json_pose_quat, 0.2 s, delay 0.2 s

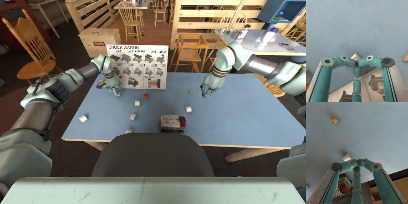R 496 -302 848, 0 0 -100, -85 -53 0, 0, tips 0 -6 146, 5 3 146, -5 3 146. L 619 266 744, 0 0 -100, 21 98 0, 9, tips 0 13 132, 11 -7 133, -11 -6 133. Base. Head 0 52. Camera 102 -1 1288, 62 0 -79, 0 -100 0
{"right": {"position": [0.496, -0.302, 0.848], "rotation": [0.000, -0.873, 0.487, 0.001], "gripper": 0.000, "thumb": [0.000, -0.006, 0.146], "index": [0.005, 0.003, 0.146], "middle": [-0.005, 0.003, 0.146]}, "left": {"position": [0.619, 0.266, 0.744], "rotation": [0.002, 0.107, 0.994, -0.001], "gripper": 0.009, "thumb": [0.000, 0.013, 0.132], "index": [0.011, -0.007, 0.133], "middle": [-0.011, -0.006, 0.133]}, "base": [0.000, 0.000, 0.000], "head": [-0.001, 0.901]}

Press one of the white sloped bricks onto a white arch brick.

{"right": {"gripper": 0.035, "thumb": [0.000, 0.019, 0.129], "index": [-0.024, -0.014, 0.120], "middle": [0.025, -0.014, 0.120]}, "left": {"position": [0.624, 0.266, 0.743], "rotation": [0.001, -0.041, 0.999, -0.001], "thumb": [0.000, 0.013, 0.133]}, "head": [0.002, 0.900]}
